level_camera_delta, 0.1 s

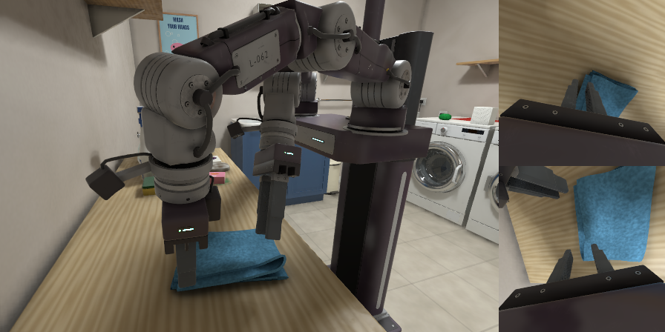R 32 233 375, -12 90 -42, -28 37 88, 41. L -94 255 299, -9 98 18, -28 -20 94, 18. Camera 317, 0 30 96, 100 0 0

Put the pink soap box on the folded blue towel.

R497495511504500500500 L501501493499500501500
